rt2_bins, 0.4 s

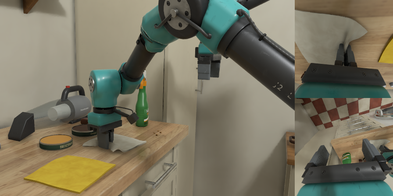R 472 -202 223, 0 0 -100, 0 100 0, 94. L 703 68 15, 0 -3 -100, 15 99 -3, 6. Camera 181 723 301, 49 -86 -17, -87 -50 1

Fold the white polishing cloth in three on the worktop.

0 128 128 128 128 128 128 0 128 127 134 141 127 128 245
